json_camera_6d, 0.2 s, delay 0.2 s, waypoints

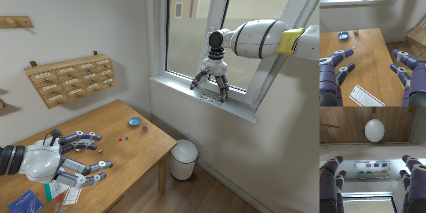R 344 -108 892, 7 76 65, -71 -42 57, 202, tips 30 -117 235, 29 117 235, -29 117 234, -29 -117 235. L -269 216 555, 65 23 73, 58 48 -66, 136, tips 29 81 235, 29 -80 235, -29 -80 235, -29 81 235. Camera 645, 0 -81 -59
{"right": {"position": [0.344, -0.108, 0.892], "rotation": [-0.706, 0.495, -0.507, -0.705, -0.423, 0.569], "gripper": 0.202, "thumb": [0.030, -0.117, 0.235], "index": [0.029, 0.117, 0.235], "middle": [-0.029, 0.117, 0.234], "ring": [-0.029, -0.117, 0.235]}, "left": {"position": [-0.269, 0.216, 0.555], "rotation": [0.500, -0.848, -0.177, 0.576, 0.478, -0.664], "gripper": 0.136, "thumb": [0.029, 0.081, 0.235], "index": [0.029, -0.080, 0.235], "middle": [-0.029, -0.080, 0.235], "ring": [-0.029, 0.081, 0.235]}}

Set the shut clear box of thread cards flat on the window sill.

{"right": {"position": [0.302, -0.101, 0.845], "rotation": [-0.704, 0.483, -0.520, -0.708, -0.418, 0.570], "gripper": 0.202, "thumb": [0.030, -0.117, 0.235], "index": [0.029, 0.116, 0.236], "middle": [-0.029, 0.116, 0.235], "ring": [-0.029, -0.117, 0.235]}, "left": {"position": [-0.269, 0.216, 0.555], "rotation": [0.499, -0.849, -0.175, 0.579, 0.477, -0.661], "gripper": 0.136, "thumb": [0.029, 0.080, 0.235], "index": [0.029, -0.080, 0.234], "middle": [-0.029, -0.080, 0.235], "ring": [-0.029, 0.080, 0.235]}}
